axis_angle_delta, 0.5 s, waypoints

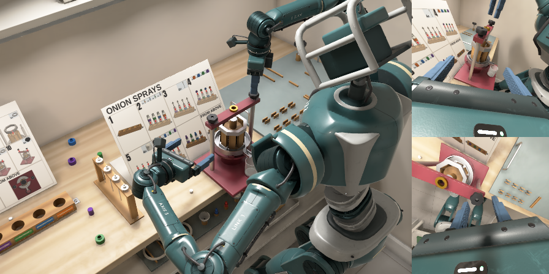R 371 -4 276, 3 0 -100, 62 -79 2, 49. L 327 282 203, 25 -95 -21, -97 -25 0, 109. Base. Camera -398 806 1057, 58 -46 -67, -64 -77 -3

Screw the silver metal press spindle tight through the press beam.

right position: 3.5 -6.2 0.7; rotation: -0.02 0.07 1.00 16.2; gripper: 5.2
left position: 0.0 0.0 0.0
base: 0.0 0.0 0.0
